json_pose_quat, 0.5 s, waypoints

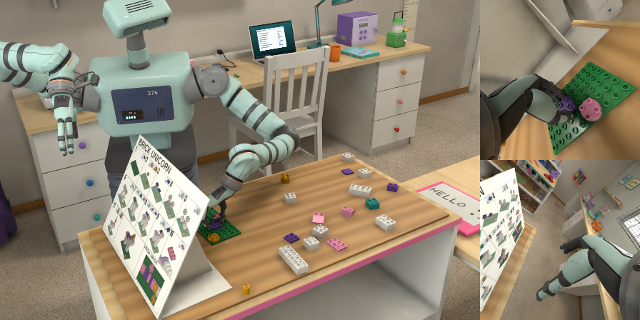R 515 -153 332, 3 0 -100, 100 0 3, 81, tips 13 -10 103, 18 89 104, 3 89 105. L 482 181 32, 0 -1 -100, -40 91 -1, 27, tips 13 -20 105, 17 -59 105, 4 -60 105. Base. Camera 1622 111 797, -89 12 -45, 15 99 -4
{"right": {"position": [0.515, -0.153, 0.332], "rotation": [0.010, 0.708, 0.706, 0.010], "gripper": 0.081, "thumb": [0.013, -0.010, 0.103], "index": [0.018, 0.089, 0.104], "middle": [0.003, 0.089, 0.105]}, "left": {"position": [0.482, 0.181, 0.032], "rotation": [0.001, -0.207, 0.978, -0.005], "gripper": 0.027, "thumb": [0.013, -0.020, 0.105], "index": [0.017, -0.059, 0.105], "middle": [0.004, -0.060, 0.105]}, "base": [0.000, 0.000, 0.000]}

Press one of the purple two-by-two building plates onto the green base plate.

{"right": {"position": [0.516, -0.153, 0.332]}, "left": {"rotation": [0.001, -0.206, 0.979, -0.004], "gripper": 0.040, "thumb": [0.013, -0.013, 0.104], "index": [0.017, -0.065, 0.105], "middle": [0.004, -0.066, 0.105]}}
